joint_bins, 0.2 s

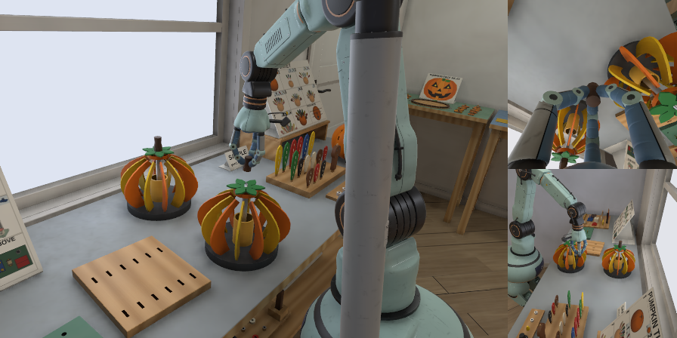R joints 22 4 112 6 54 -130, 374 -139 186, 3 2 -100, -27 96 1, 13, tips 0 -14 147, 13 8 147, -13 8 146. Torso joints 260. Base. Camera -176 614 564, 53 -75 -40, -80 -60 8

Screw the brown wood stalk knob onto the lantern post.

114 105 142 126 137 82 1 128 128 128 128 128 128 128 128 128 128 128 128 128
